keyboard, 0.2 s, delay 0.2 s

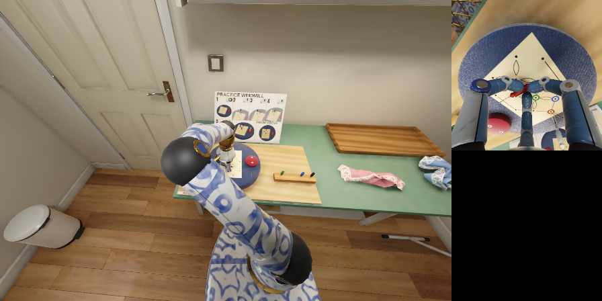R 2 664 448, 1 100 0, -26 1 96, 11, tips 0 -15 133, 10 5 132, -12 8 133. Base. Head 0 50. Camera 1540, 0 77 64, 100 0 0

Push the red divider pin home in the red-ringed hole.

> d1 f2 x3
